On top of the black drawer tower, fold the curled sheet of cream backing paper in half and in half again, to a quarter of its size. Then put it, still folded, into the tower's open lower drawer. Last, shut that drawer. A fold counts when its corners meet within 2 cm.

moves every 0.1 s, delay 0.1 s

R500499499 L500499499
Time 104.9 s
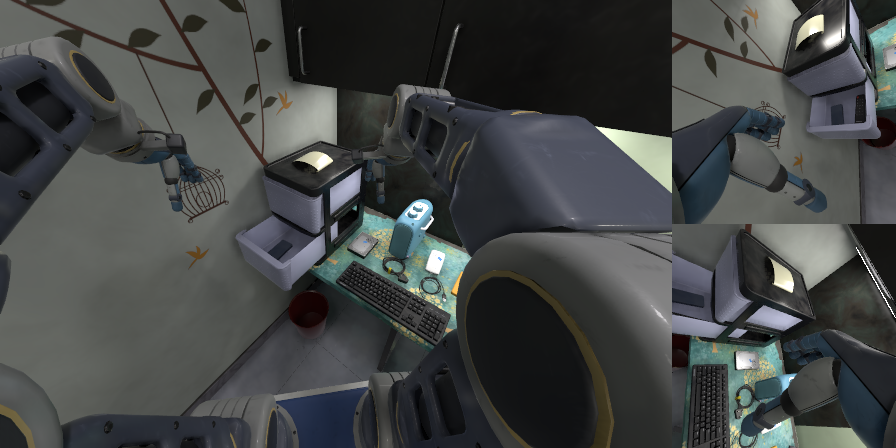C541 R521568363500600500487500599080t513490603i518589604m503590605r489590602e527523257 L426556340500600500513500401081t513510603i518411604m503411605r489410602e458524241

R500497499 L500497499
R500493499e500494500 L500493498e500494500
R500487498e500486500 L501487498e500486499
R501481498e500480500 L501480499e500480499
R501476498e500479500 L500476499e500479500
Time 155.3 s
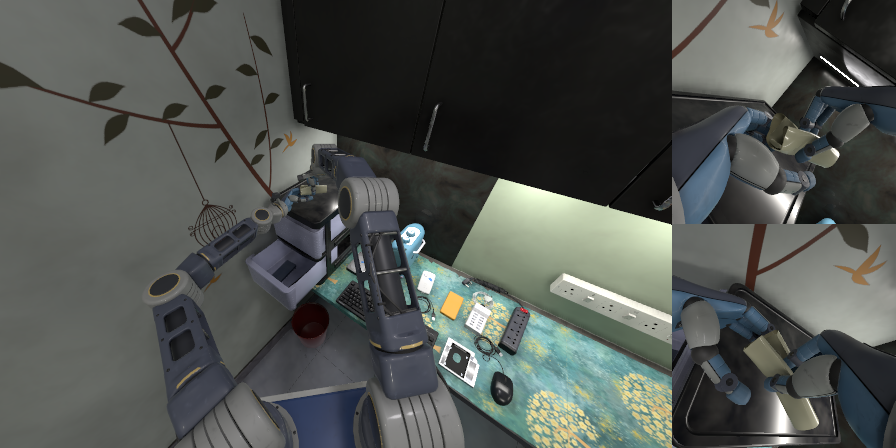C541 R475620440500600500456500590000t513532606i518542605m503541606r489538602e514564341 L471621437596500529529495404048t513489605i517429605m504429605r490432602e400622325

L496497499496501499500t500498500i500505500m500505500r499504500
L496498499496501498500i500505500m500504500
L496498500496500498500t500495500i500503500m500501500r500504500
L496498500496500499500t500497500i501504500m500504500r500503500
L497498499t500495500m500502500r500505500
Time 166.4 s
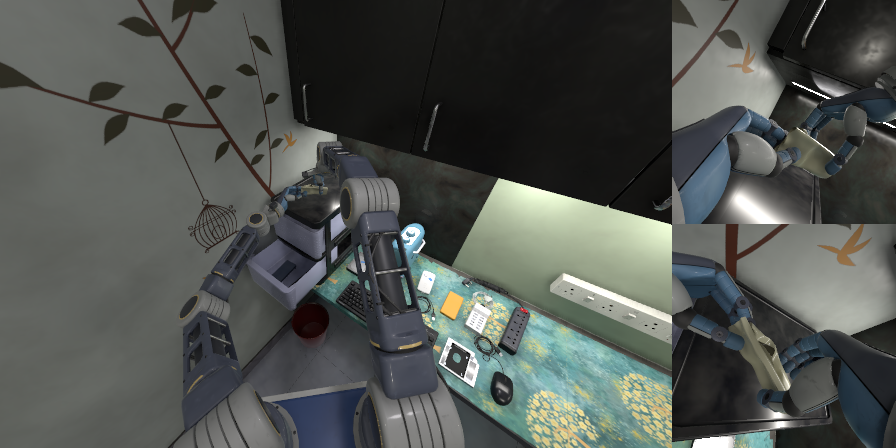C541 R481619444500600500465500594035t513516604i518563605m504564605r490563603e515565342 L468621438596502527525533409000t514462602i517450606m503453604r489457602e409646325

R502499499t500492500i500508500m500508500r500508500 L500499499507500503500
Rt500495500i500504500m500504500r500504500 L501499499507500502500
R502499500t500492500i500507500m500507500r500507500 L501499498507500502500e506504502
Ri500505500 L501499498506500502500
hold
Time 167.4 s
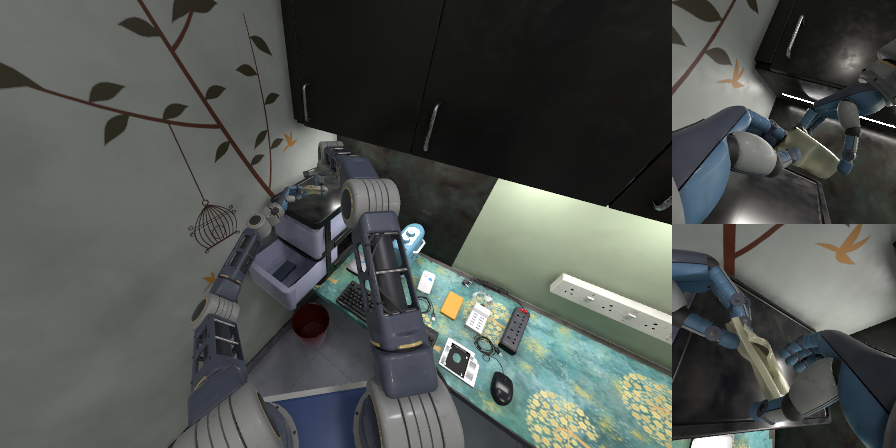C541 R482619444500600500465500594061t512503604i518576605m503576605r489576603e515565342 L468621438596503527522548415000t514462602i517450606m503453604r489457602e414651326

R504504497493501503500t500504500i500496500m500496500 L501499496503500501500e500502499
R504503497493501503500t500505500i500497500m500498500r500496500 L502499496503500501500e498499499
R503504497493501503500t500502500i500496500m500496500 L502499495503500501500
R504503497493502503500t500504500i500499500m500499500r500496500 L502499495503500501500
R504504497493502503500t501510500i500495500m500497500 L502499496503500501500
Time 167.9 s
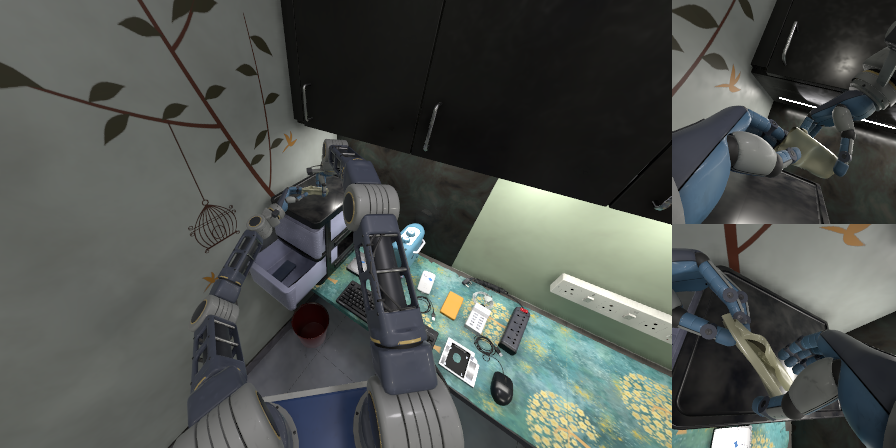C541 R484621443495599488467510594051t513508604i518572605m503573605r490571603e517571346 L468621437596503527522553418000t514462602i517450606m503453604r489457602e414652326

R504504497494501503500t500502500i500499500m500499500 L502498496502500501500
R502502497496501502500t500507499i500495499m500496499r500496500
Rt500496500i500499500m500498500r500500499
Rt500496500r500501500 L500499498501500500500
Rt500500501i500497500m500495500r500498500
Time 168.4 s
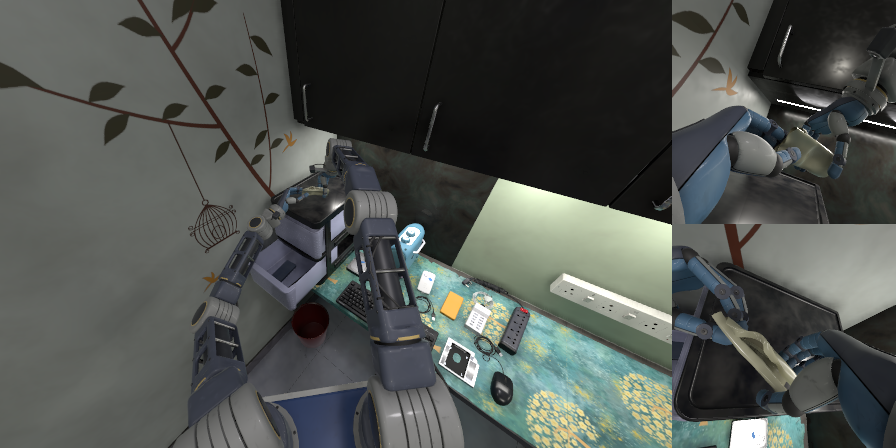C541 R485623442490597479469517593040t513515604i518567605m504568605r490567602e517577349 L469621436596504528521555419000t514462602i517450606m503453604r489457602e414653325

Rt500505500i500497500m500499500r500495500 L501499499
Rt500503500i500497500m500496500r500497500
Rt500505499i500497500m500498500r500495500
Rt500503500i500496500m500496500
Rt499500500i500499500m500499500r500495500
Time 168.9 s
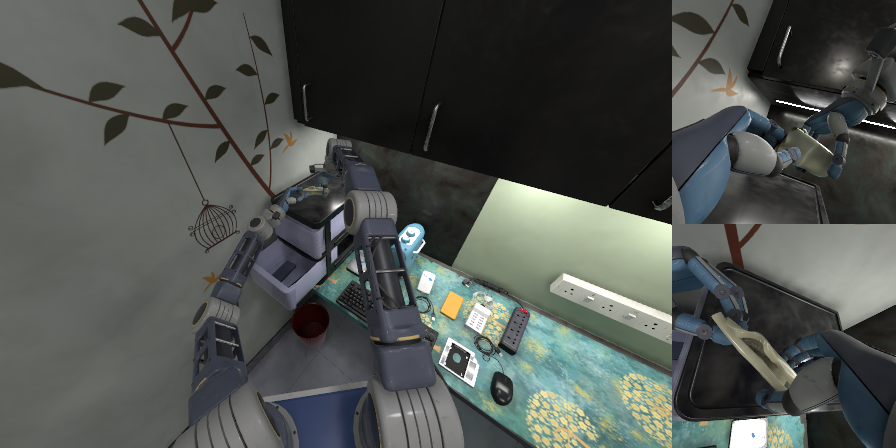C541 R485623442490597479469517593035t513516604i518564605m504564605r490563602e517577349 L469621436596503528521556420000t514462602i517450606m503453604r489457602e414653325

Rt500505500i500497500m500498500
Rt500501500m500497500r500500499
Rt500505499i500496499m500498499r500498500
Rt501511497i500493498m500496499r500496500
Rt501516496i500491498m500495499
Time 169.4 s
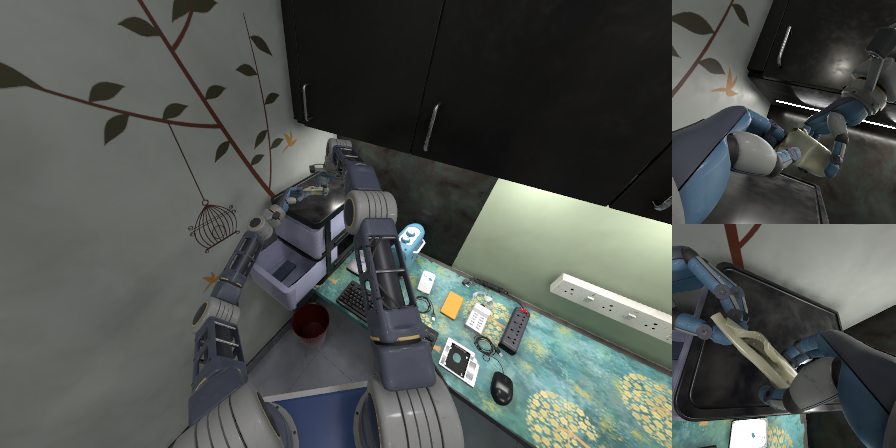C541 R485623442490597479469517593025t513521604i517559605m504560605r490558602e517577349 L469621436596503528521556420000t514462602i517450606m503453604r489457602e414653325

hold
Rt501509498i500494499m500496500r500498500
Rm500497500r500497500
Rt501505499i500494499m500497500r500497500
Rt500505499m500497500r500497500
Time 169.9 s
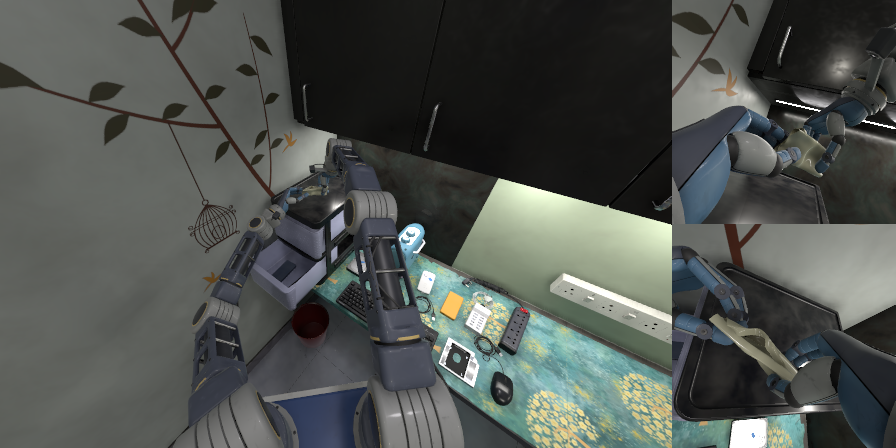C541 R485623442490597479469517593005t514535601i518552604m504554604r490553602e517577349 L469621436596503528521556420000t514462602i517450606m503453604r489457602e414653325

Rt500505499i500493499m500497500r500497500
Rt500505498m500497499r500497500
Rt501506498i499493498m500497499r500497500
Rt501507498i499493498m500497499r500497500
hold
Rt501510496i500491497m500496499r500498500
Rt502518491i499485494m500493498r500498500
Rt502519490
Rt503519490i499484494m500493498r500498500
Rt503520489
Ri501483493m501494497r500498500
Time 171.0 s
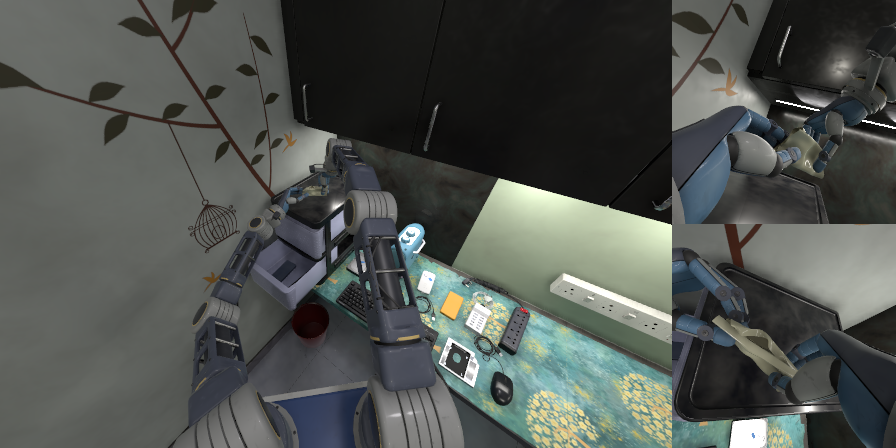C541 R485623442490597479469517593000t513538601i515549605m503547604r489546602e517577349 L469621436596503528521556420000t514462602i517450606m503453604r489457602e414653325

Rt504521489i502483493m501494498
Rr500498500
Ri500482492m500493497 Lt500493496i500509496m500502499r500498500
Rt501521488 Lt499504500i500502498m500497500r500493500
Lt498511502i500498500m500495501
Rt502521488 Lt498512502i500497500m500494501r500492500
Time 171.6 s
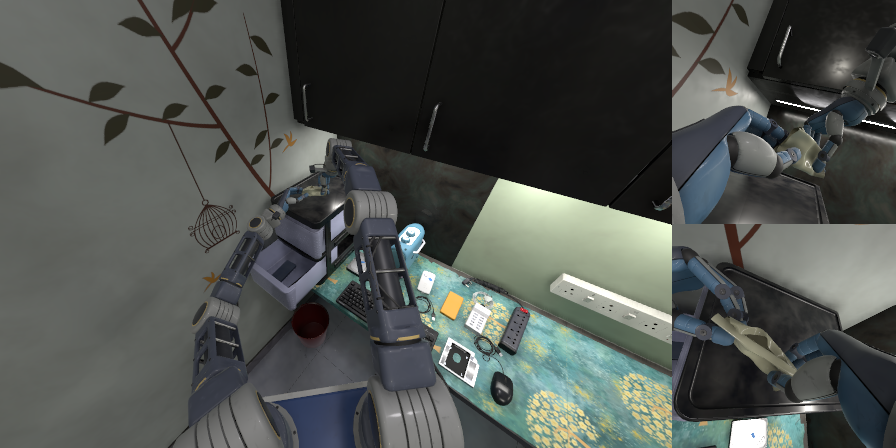C541 R485623442490597479469517593000t514539602i517549605m504546604r489543602e517577349 L469621436596503528521556420000t514463602i517451605m503453604r489455602e414653325

Ri500481492 Lt499510502i500496501
Lt500508501i500494500m500495500r500493500
hold
Rm500494497r500499500 Lt500502500i500497500
hold
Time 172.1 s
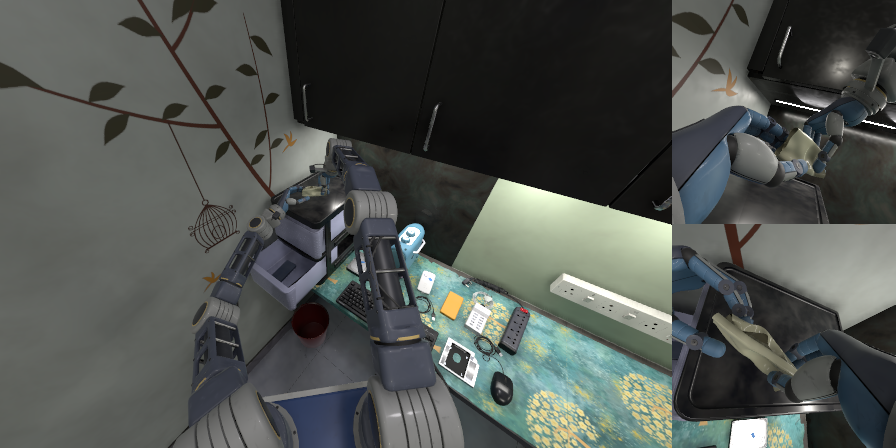C541 R485623442490597479469517593000t515538602i518549606m504546604r489543602e517577349 L469621436596503528521556420020t513477605i517444605m503445605r489444602e414653325

Rt502522488 Lt500504500i500496500m500495500r500496500
hold
hold
hold
Ri498480491m501494497 L500499499499500500500t500502500i500498500m500498500r500498500
L500499498493499497500t500502500m500499500e487489497
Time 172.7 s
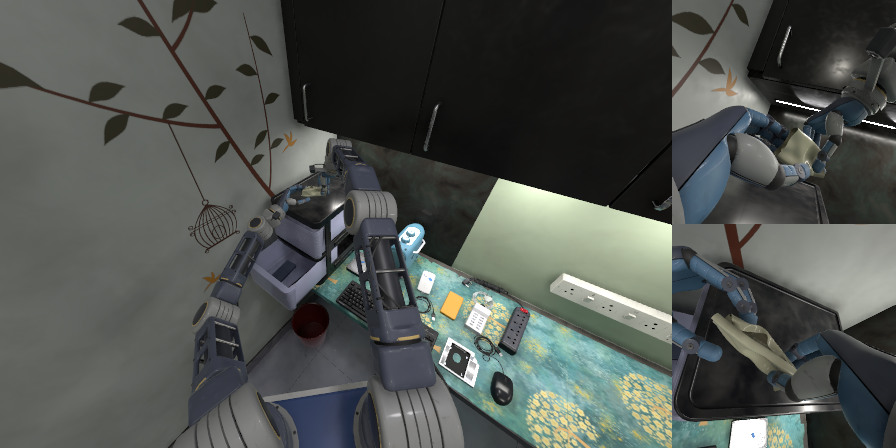C541 R485623442490597479469517593000t515539602i518549606m503545604r489542602e517577349 L469621436596503528521556420030t513482605i517439605m503439605r489439602e414653325

L499499497487498495500t500503500i500497500m500498500r500497500
L498499498484497494500
L499499498484497494500t500503500i500497500m500497500r500497500
L499500498484497494500
L499500497484498494500t500503500i500497500m500497500r500497500
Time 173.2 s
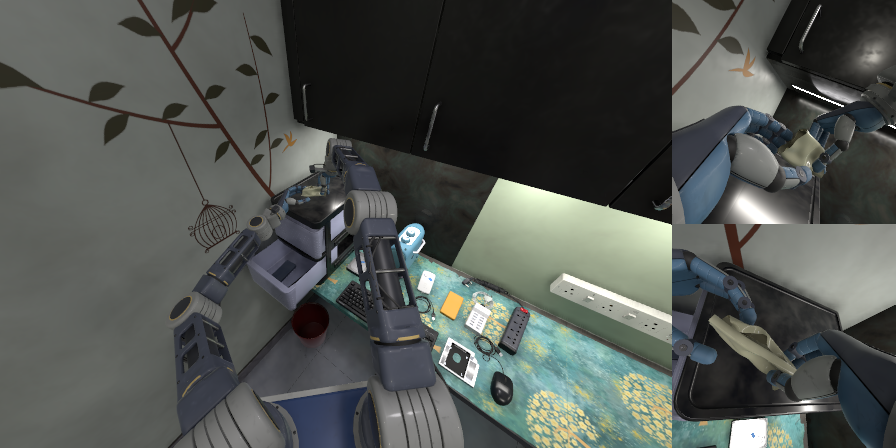C541 R485623442490597479469517593000t516539602i520549606m504545604r489542602e517577349 L468621435595501531529532410037t512485605i518435605m503436605r489435602e405644323

L500499497484498494500i500498500
L499499498485497494500
L499499498491498496500
hold
hold
